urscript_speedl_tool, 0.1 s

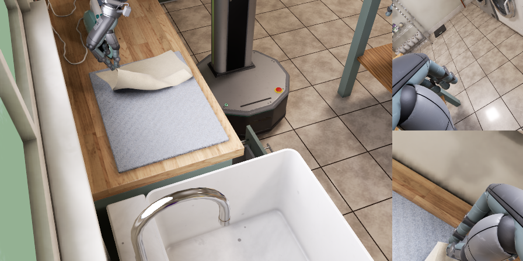R -297 867 1101, 25 96 -11, -89 18 -43, 0, tips 18 46 149, 20 61 149, 7 54 74, -12 51 67, -26 50 61. L 705 873 1314, 0 100 0, -34 0 94, 114, tips 18 13 147, 25 -124 148, 5 -124 149, -15 -125 145, -33 -123 122. Camera 1879, -2 73 68, 100 3 0

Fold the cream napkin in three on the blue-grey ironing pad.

speedl(in_tool([0.030, 0.059, 0.087, 0.02, 0.00, -0.05]), a=5) # right
rq_move(255) # right
set_thumb([0.000, 0.000, 0.000]) # right
set_index([0.000, 0.000, 0.000]) # right
set_middle([0.000, 0.000, 0.000]) # right
set_ring([0.000, 0.000, 0.000]) # right
set_little([0.000, 0.000, 0.000]) # right
speedl(in_tool([0.000, 0.000, 0.000, 0.00, 0.00, 0.00]), a=5) # left
rq_move(0) # left
set_thumb([0.000, 0.000, 0.000]) # left
set_index([0.000, 0.000, 0.000]) # left
set_middle([0.000, 0.000, 0.000]) # left
set_ring([0.000, 0.000, 0.000]) # left
set_little([0.000, 0.000, 0.000]) # left
